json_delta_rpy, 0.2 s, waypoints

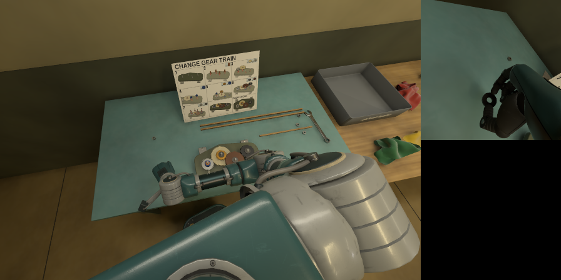R 344 78 908, 4 0 -100, 97 22 4, 12, tips 17 28 107, 18 64 108, 6 45 64, -10 42 58, -22 41 52. Base. Camera 109 -30 1614, 40 -19 -90, -43 -90 0

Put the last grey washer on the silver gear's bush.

{"arm": {"position": {"x": -6.7, "y": -52.9, "z": 7.9}, "rotation": {"roll": 0.0, "pitch": -1.5, "yaw": -9.0}, "grip": 0.00, "thumb": {"thumb_x": -0.2, "thumb_y": 2.6, "thumb_z": -1.6}, "index": {"index_x": 1.1, "index_y": -4.1, "index_z": -1.6}, "middle": {"middle_x": 0.0, "middle_y": 0.2, "middle_z": -0.1}, "ring": {"ring_x": -0.1, "ring_y": 0.2, "ring_z": -0.3}, "little": {"little_x": 0.3, "little_y": 0.1, "little_z": -0.2}}, "base": {"forward": 0.0, "left": -0.1, "turn_left": 0.0}}
